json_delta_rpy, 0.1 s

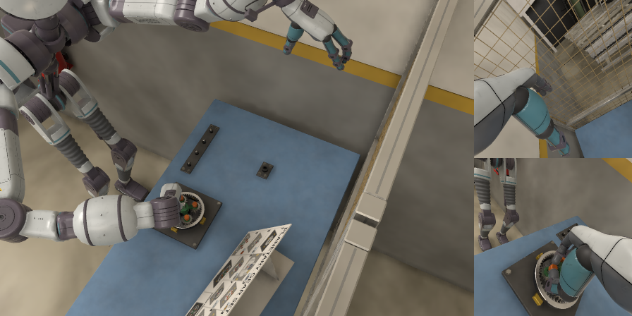R 674 -158 72, 0 2 -100, -52 85 1, 3, tips 24 40 133, 27 72 136, 9 56 79. L 952 188 667, 7 17 -98, -98 -15 -10, 119, tips 21 14 152, 30 -130 154, 6 -130 154. Camera 1253 -597 1458, -31 45 -84, 83 56 -1

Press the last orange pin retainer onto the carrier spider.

{"right": {"position": {"x": 0.0, "y": -0.2, "z": -0.1}, "grip": 0.00}, "left": {"position": {"x": 0.0, "y": 0.1, "z": 0.0}}}
